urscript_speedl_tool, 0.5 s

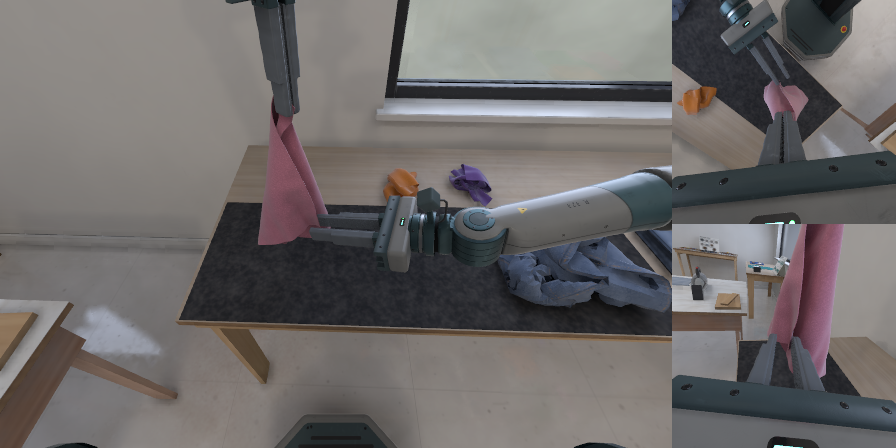R -28 393 335, -92 26 29, 31 0 95, 24. L -66 176 368, 0 100 0, -67 -1 -74, 2. Base. Head 0 49. Camera 638, 0 75 66, 100 0 0

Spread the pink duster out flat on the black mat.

speedl(in_tool([-0.001, 0.000, 0.008, 0.00, 0.00, 0.00]), a=5) # right
rq_move(207) # right
speedl(in_tool([0.000, 0.000, 0.000, 0.00, 0.00, 0.00]), a=5) # left
rq_move(255) # left
set_base([0.000, 0.000, 0.000])
set_head([0.00, 0.00])
